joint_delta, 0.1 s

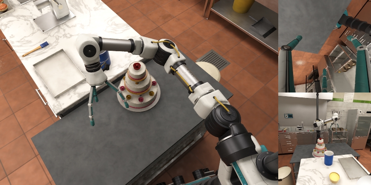R joints 99 79 -76 79 -65 109 79, 448 -433 406, 1 44 -90, -34 85 41, 175, tips 0 -96 200, 83 48 200, -83 48 200. Torso joints 441. Base. Camera 398 22 1258, -12 -50 -86, -96 28 -3

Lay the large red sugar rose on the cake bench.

R470609506523451492394500 B500500500
